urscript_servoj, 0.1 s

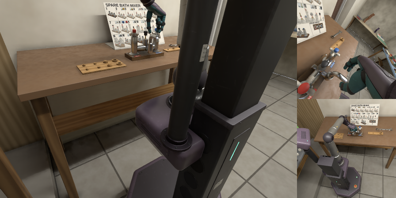R joints -18 7 -24 94 -35 76 90, 464 -136 1001, 0 0 -100, 4 -100 0, 41, tips 15 19 124, 24 74 125, 6 74 125, -10 40 66, -22 39 59. Torso joints 512. Base. Camera -275 412 1151, 68 -50 -53, -56 -83 5
servoj([-0.3101, 0.1230, -0.4119, 1.6421, -0.6077, 1.3335, 1.5625])
rq_move(147)
set_thumb([0.015, 0.019, 0.124])
set_index([0.024, 0.074, 0.125])
set_middle([0.006, 0.074, 0.125])
set_ring([-0.010, 0.040, 0.066])
set_little([-0.022, 0.039, 0.059])
set_torso([0.512])
set_base([0.000, 0.000, 0.0000])

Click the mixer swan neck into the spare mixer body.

servoj([-0.3091, 0.1178, -0.4111, 1.6142, -0.6053, 1.3604, 1.5435])
set_index([0.024, 0.075, 0.125])
set_ring([-0.010, 0.040, 0.065])
set_little([-0.021, 0.039, 0.060])
